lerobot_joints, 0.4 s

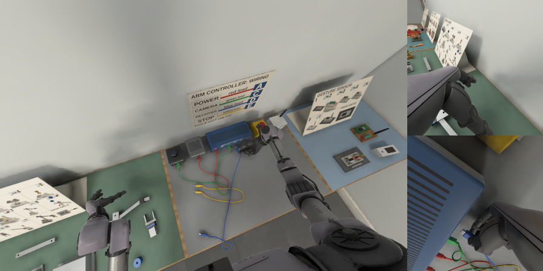R joints 9 27 73 67 -93 85, 413 -317 844, 1 97 -22, -9 -22 -97, 4, tips 16 37 123, 21 56 125, 5 56 125, -12 44 55, -28 40 51. L joints -28 19 132 -13 -70 103, 367 370 993, 54 -29 -79, -28 -95 15, 96, tips 15 12 123, 26 -105 124, 5 -106 125, -16 -106 122, -40 -102 103. Torso joints 565. Base. Head -18 65. Camera 218 -19 1656, 40 -13 -91, -31 -95 0
{"right_j1.pos": 8.7, "right_j2.pos": 27.4, "right_j3.pos": 73.3, "right_j4.pos": 66.5, "right_j5.pos": -92.7, "right_j6.pos": 84.9, "right_grip.pos": 4, "right_thumb_x.pos": 16.0, "right_thumb_y.pos": 37.4, "right_thumb_z.pos": 123.4, "right_index_x.pos": 21.2, "right_index_y.pos": 56.2, "right_index_z.pos": 125.1, "right_middle_x.pos": 5.0, "right_middle_y.pos": 55.7, "right_middle_z.pos": 124.7, "right_ring_x.pos": -11.9, "right_ring_y.pos": 43.6, "right_ring_z.pos": 54.8, "right_little_x.pos": -27.7, "right_little_y.pos": 40.1, "right_little_z.pos": 50.7, "left_j1.pos": -28.2, "left_j2.pos": 18.9, "left_j3.pos": 132.4, "left_j4.pos": -12.9, "left_j5.pos": -69.8, "left_j6.pos": 103.4, "left_grip.pos": 100, "left_thumb_x.pos": 15.0, "left_thumb_y.pos": 12.0, "left_thumb_z.pos": 123.1, "left_index_x.pos": 25.9, "left_index_y.pos": -105.4, "left_index_z.pos": 124.4, "left_middle_x.pos": 5.0, "left_middle_y.pos": -106.2, "left_middle_z.pos": 125.3, "left_ring_x.pos": -16.1, "left_ring_y.pos": -106.3, "left_ring_z.pos": 121.7, "left_little_x.pos": -39.7, "left_little_y.pos": -102.0, "left_little_z.pos": 103.2, "t1.pos": 565.1, "forward.pos": 0.0, "left.pos": 0.0, "turn_left.pos": 0.0, "pan.pos": -18.0, "tilt.pos": 65.0}

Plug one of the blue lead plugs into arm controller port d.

{"right_j1.pos": 10.1, "right_j2.pos": 27.0, "right_j3.pos": 71.4, "right_j4.pos": 66.2, "right_j5.pos": -90.6, "right_j6.pos": 80.6, "right_grip.pos": 0, "right_thumb_x.pos": 20.1, "right_thumb_y.pos": 64.8, "right_thumb_z.pos": 110.3, "right_index_x.pos": 20.2, "right_index_y.pos": 39.1, "right_index_z.pos": 117.3, "right_middle_x.pos": 5.0, "right_middle_y.pos": 43.6, "right_middle_z.pos": 118.6, "right_ring_x.pos": -11.8, "right_ring_y.pos": 43.7, "right_ring_z.pos": 54.7, "right_little_x.pos": -27.3, "right_little_y.pos": 39.4, "right_little_z.pos": 51.1, "left_j1.pos": -28.1, "left_j2.pos": 18.9, "left_j3.pos": 132.3, "left_j4.pos": -12.9, "left_j5.pos": -69.9, "left_j6.pos": 103.4, "left_grip.pos": 100, "left_thumb_x.pos": 15.0, "left_thumb_y.pos": 11.9, "left_thumb_z.pos": 123.1, "left_index_x.pos": 25.9, "left_index_y.pos": -105.4, "left_index_z.pos": 124.4, "left_middle_x.pos": 5.0, "left_middle_y.pos": -106.2, "left_middle_z.pos": 125.3, "left_ring_x.pos": -16.1, "left_ring_y.pos": -106.3, "left_ring_z.pos": 121.7, "left_little_x.pos": -39.7, "left_little_y.pos": -102.0, "left_little_z.pos": 103.2, "t1.pos": 565.1, "forward.pos": -0.1, "left.pos": 0.0, "turn_left.pos": 0.0, "pan.pos": -18.0, "tilt.pos": 65.0}
